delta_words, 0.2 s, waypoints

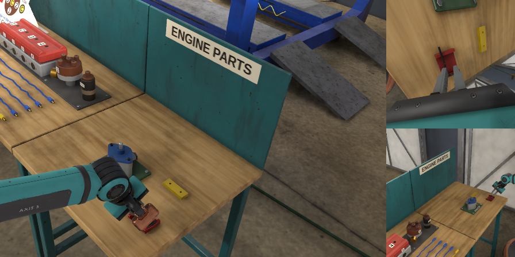R -58 864 742, 32 88 36, 64 -48 60, 15. Camera 930, 7 60 80, 99 -11 0

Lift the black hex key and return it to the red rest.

R right 3 down 20 near 13 tipnear 1 ccw 2 tipright 2
